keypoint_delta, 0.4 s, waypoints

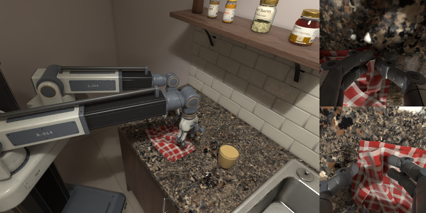R 145 669 625, 9 99 6, -74 11 -67, 44, tips 0 -31 145, 12 30 146, -12 30 147. L 77 726 792, 3 97 -22, 94 5 35, 1, tips 0 9 144, 12 -7 145, -12 -10 146. Camera 744, 1 61 79, 100 -2 0

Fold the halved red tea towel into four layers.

R501504503494502495506500504t500505500i500496500m500495500 L500503500504501501496500498t500503501i500496502m500500500
